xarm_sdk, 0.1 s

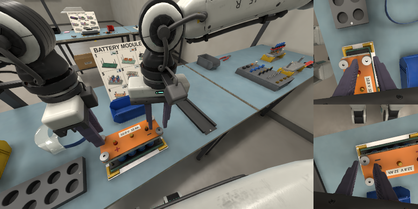R 335 -80 138, 1 0 -100, 16 99 0, 36. L 345 102 137, -1 0 -100, 99 17 -1, 36. Base. Camera 148 -23 426, 68 -20 -71, -28 -96 0
right.set_servo_cartesian([334.7, -80.3, 138.4, 179.8, 0.4, 170.8])
right.set_gripper_position(236)
left.set_servo_cartesian([344.8, 102.0, 136.9, -179.7, 0.0, 99.6])
left.set_gripper_position(242)
base.move(0.0, 0.0, 0.0)

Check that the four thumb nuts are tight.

right.set_servo_cartesian([325.6, -82.9, 135.4, 179.8, 0.4, 189.8])
left.set_servo_cartesian([348.2, 103.1, 126.9, -179.7, 0.0, 114.6])
base.move(-0.1, 0.0, 0.0)
